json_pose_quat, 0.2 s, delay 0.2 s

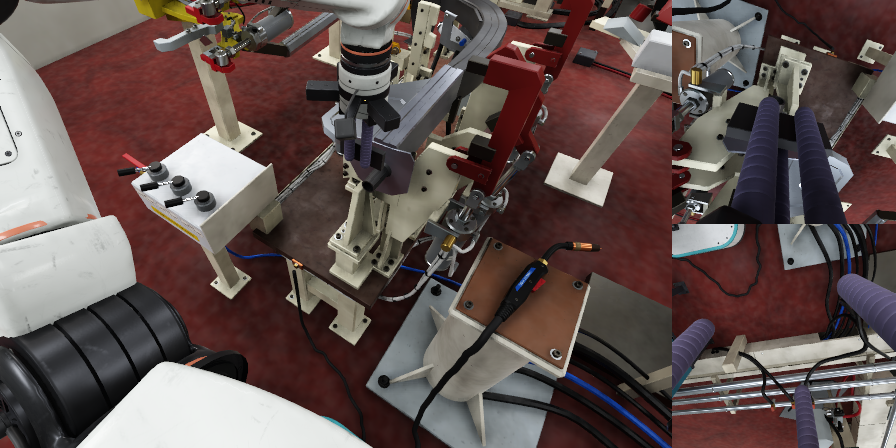R 444 -343 1103, 0 0 -100, 80 60 0, 116. L 496 259 1041, 0 -1 -100, -50 87 -1, 18. Camera 115 42 1437, 49 34 -80, 57 -82 0
{"right": {"position": [0.444, -0.343, 1.103], "rotation": [0.001, -0.446, -0.895, -0.002], "gripper": 0.116}, "left": {"position": [0.496, 0.259, 1.041], "rotation": [0.000, 0.258, -0.966, 0.005], "gripper": 0.018}}

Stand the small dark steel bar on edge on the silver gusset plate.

{"left": {"position": [0.564, 0.331, 1.053], "rotation": [0.000, 0.259, -0.966, -0.001], "gripper": 0.000}}
